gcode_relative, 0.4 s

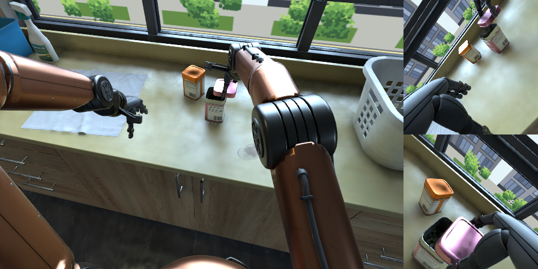R 681 75 1008, 2 21 -98, 100 -3 2, 78, tips 12 -4 104, 20 86 105, 5 86 106, -8 36 47. L 456 302 1008, 0 0 -100, -100 0 0, 81, tips 13 10 103, 18 -89 104, 3 -89 105, -11 -90 102. Camera 56 17 1483, 63 15 -76, 22 -97 0

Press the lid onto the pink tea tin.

T1 G91 G1 X6.7 Y22.3 Z-8.6 A0.1 B-0.1 C-0.1 S62.7
